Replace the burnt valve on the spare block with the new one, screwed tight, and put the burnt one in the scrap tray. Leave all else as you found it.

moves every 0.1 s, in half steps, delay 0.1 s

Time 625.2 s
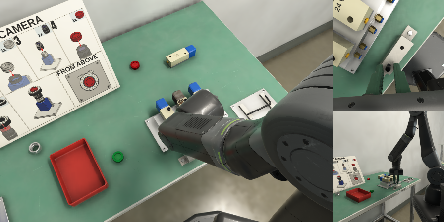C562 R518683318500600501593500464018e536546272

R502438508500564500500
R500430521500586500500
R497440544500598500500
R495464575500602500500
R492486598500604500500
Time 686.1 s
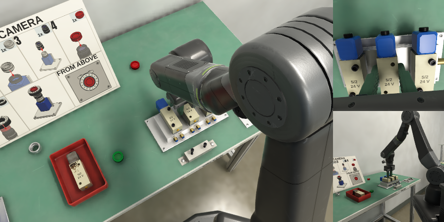C562 R514680350500600500586500551031e532553290

hold
R502504501
hold
R504502502
R504504500
R505504496
hold
R506502494
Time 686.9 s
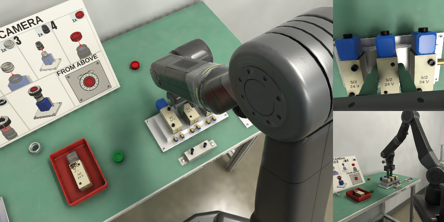C562 R514680350500600500586500551031e532553290

R504504493
R503504490
R501504489
hold
R501504487
R498504487
hold
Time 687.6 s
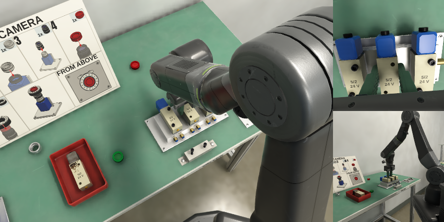C562 R514680350500600500586500551031e532553289

R499504493497500501500
R499504497497498501500
R500504500497496501500
R501504503
R504504502
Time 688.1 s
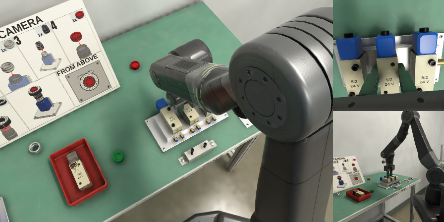C562 R514680350500600500585500552031e532553290

R504504502500502500500
hold
R503504499
hold
R501504503
hold
R500504504
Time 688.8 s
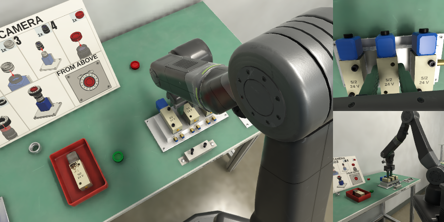C562 R514680350500600500586500552031e532553290

R499502506
R500504509
R500504512
hold
R500502504
R502504501500498500500
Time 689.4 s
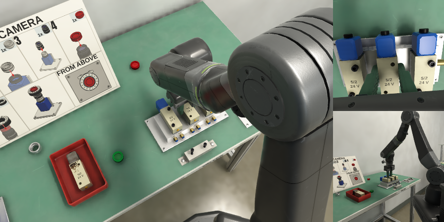C562 R514680350500600499586501552031e532553290

hold
hold
R503502504
R503500506
R504498509
R505500512
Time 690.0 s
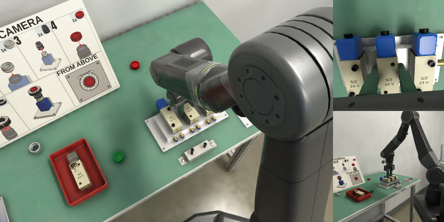C562 R514680350500600499585501552031e532553290

R507500513
R506502510503502499500
R504502505503504499500
R503502499
R500504496503502499500
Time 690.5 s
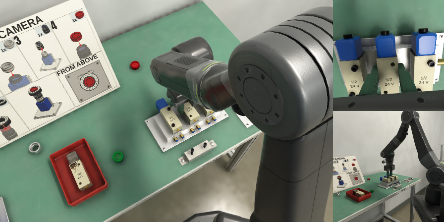C562 R514680350499600498586502551031e533553291

R499502493
R501502494498502499500
R503502499
R504504500
hold
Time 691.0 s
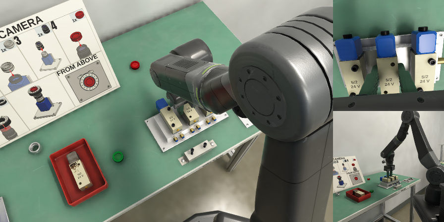C562 R514680350500600500587501550031e532553290

R503506499498498499500
hold
R501504498498498499500
hold
hold
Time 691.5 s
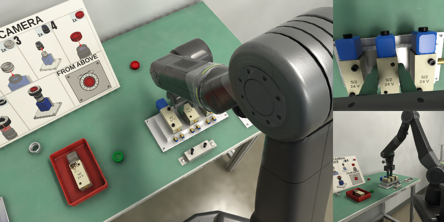C562 R514680350500600500586500550031e532553290

R502504496
R504502497
R505504496
hold
R507504495
R509504491
hold
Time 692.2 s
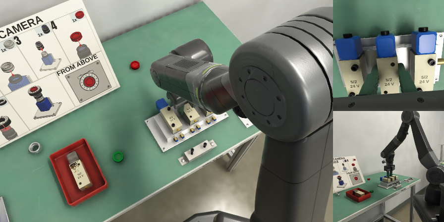C562 R514680350499600500586501551031e533553290

R511504488
R508504489498500499500
R504504493
R503506495500500500500
R502508496
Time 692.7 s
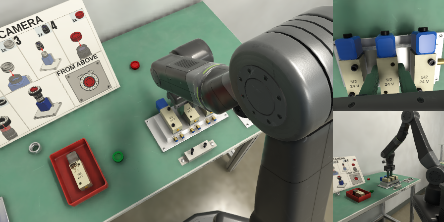C562 R514680350499600500586501551031e533553289

R499506502
R500504500
R503502499
R504500497
R506502497
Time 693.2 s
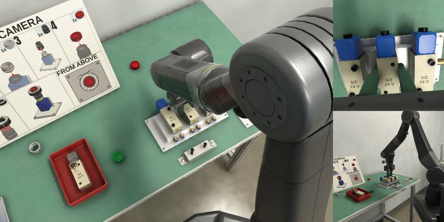C562 R514680350499600500586500551031e533553290

R506502497
R507502495
R508504493
R509504491
R510504490500500500500
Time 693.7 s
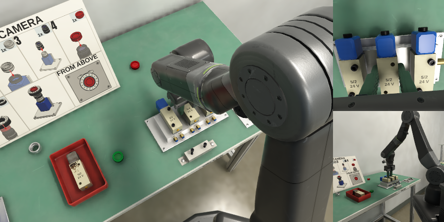C562 R514680350499600500586501551031e533553289

R511504488
R508504490
R504504493498502499500
R502506496
R498504499
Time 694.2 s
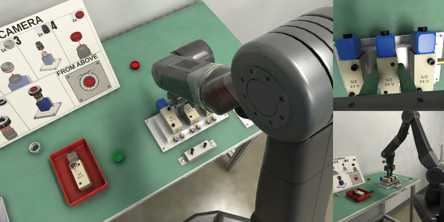C562 R514680350498600501587501550031e533552289

R497504501
R497504501500498500500
hold
R500504500499500502500
hold
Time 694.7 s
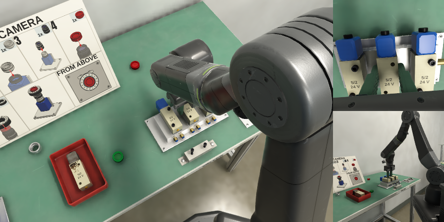C562 R514680350499600501586500550031e532553290

R499504497
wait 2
R498502495
R497504494
R496504491
R494504490
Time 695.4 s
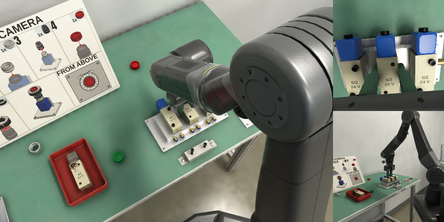C562 R514680350499600501586500550031e532553289

R492504489
R494504490
R498504492
R500504496
R503504499499498502500
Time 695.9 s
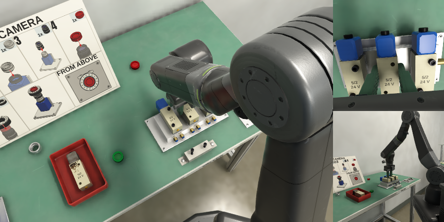C562 R514680350499600501586500550031e532553289

R504504500
R504504500
R504504502
hold
hold
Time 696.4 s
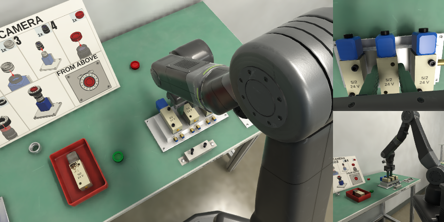C562 R514680350499600501586501551031e533553290

R503502499
R502504501
R500504500
R497504501
R497502501
R495502502
R494504503
R491504504499500502500
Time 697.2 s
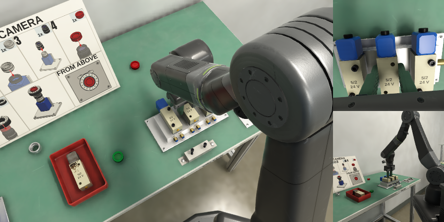C562 R514680350499600501586500551031e532553290

R488504505
R489502503
R492502502501502503500
R497502501
R501504498
